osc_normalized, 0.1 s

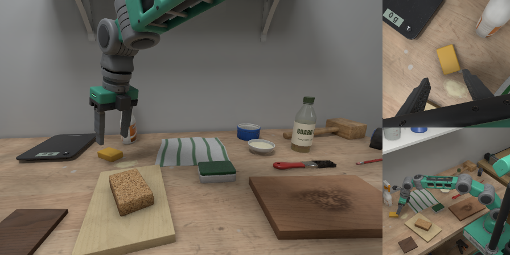R 581 462 966, 18 23 -96, 75 -66 -1, 65. Camera 47 280 1150, 95 -8 -30, -9 -100 -1

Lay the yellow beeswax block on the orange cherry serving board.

[0.056, 0.025, -0.003, 0.009, -0.002, 0.027, -0.18]
